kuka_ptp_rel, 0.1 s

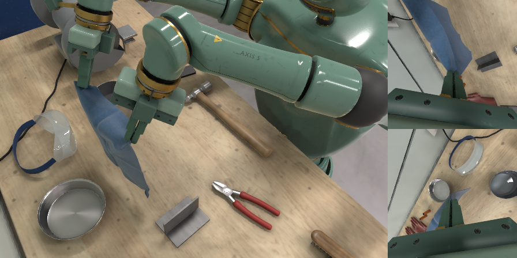R joints 125 33 -77 77 -134 121 47, 632 -205 262, 42 7 -90, -63 -70 -35, 2. L joints 139 1 -104 55 142 -95 127, 629 -19 261, 39 -15 -91, -63 68 -38, 2. Torso joints 224. Camera 779 351 747, -39 -50 -78, -78 62 0

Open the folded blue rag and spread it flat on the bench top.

R: GRIP(2.6)
L: GRIP(3.8)
